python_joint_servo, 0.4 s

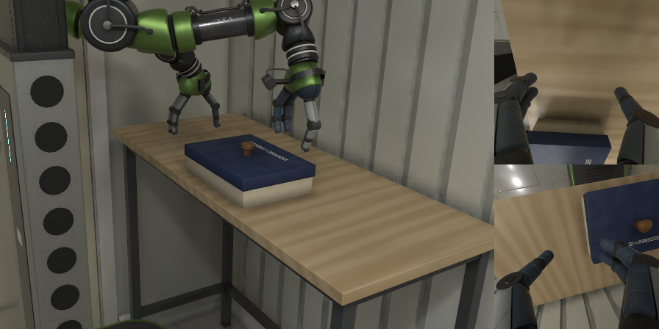R joints 27 -20 120 -29 -88 -114, 299 -368 171, 1 15 -99, 8 98 15, 70, tips 0 -44 145, 12 43 147, -12 43 147. L joints -39 -25 105 -31 -51 -128, 314 92 70, 0 0 -100, 100 1 0, 117, tips 0 68 145, 12 -66 147, -12 -67 146. Torso joints 842. Base. Camera -376 -1239 497, 51 79 -34, 85 -53 3
right.servo_j([0.468, -0.354, 2.101, -0.500, -1.531, -1.997])
right.gripper.move(0.070)
right.move_thumb(0.000, -0.044, 0.145)
right.move_index(0.012, 0.043, 0.147)
right.move_middle(-0.012, 0.043, 0.147)
left.servo_j([-0.673, -0.435, 1.834, -0.544, -0.895, -2.226])
left.gripper.move(0.117)
left.move_thumb(0.000, 0.068, 0.145)
left.move_index(0.012, -0.066, 0.147)
left.move_middle(-0.012, -0.067, 0.146)
torso.move(0.842)
base.move(0.000, 0.000, 0.000)

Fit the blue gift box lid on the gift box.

right.servo_j([0.520, -0.341, 2.089, -0.503, -1.500, -2.031])
right.move_index(0.012, 0.044, 0.147)
right.move_middle(-0.012, 0.044, 0.146)
left.move_middle(-0.012, -0.066, 0.146)
